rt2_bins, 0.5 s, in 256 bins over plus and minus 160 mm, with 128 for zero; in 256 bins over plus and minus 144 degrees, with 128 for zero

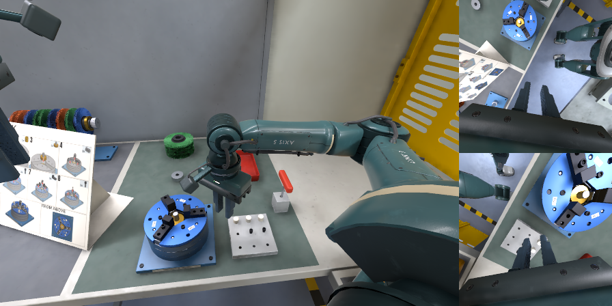R 378 -248 122, 0 1 -100, 95 30 0, 20. L 398 31 380, 0 0 -100, -96 27 0, 22. Base. Head -37 34. Camera 100 -53 521, 66 -50 -57, -60 -80 0

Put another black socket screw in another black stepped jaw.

0 106 78 87 128 128 122 209 128 128 128 128 128 128 204 128 128 128 128 128
